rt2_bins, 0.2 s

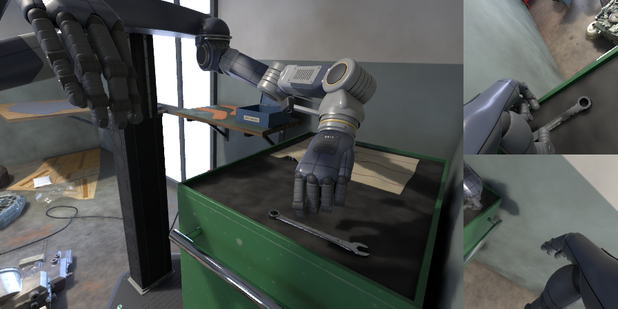R 475 -355 1183, 0 0 -100, 100 0 0, 96, tips 15 -12 123, 21 106 124, 4 106 125, -13 107 122, -28 104 102. L 635 -106 995, 9 0 -100, -8 100 -1, 16, tips 17 -25 107, 17 -68 107, 7 -44 74, -9 -40 66, -21 -39 59. Base. Camera 771 -475 1233, -61 71 -34, 75 66 3

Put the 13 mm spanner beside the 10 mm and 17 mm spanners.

0 128 128 128 128 128 128 0 128 128 128 128 128 128 128 128 128 128 128 128 128 128 128 125 128 124 128 136 134 213 128 128 128 128 128 128 128 128 128 128 128 128 128 128 128 128 128 128
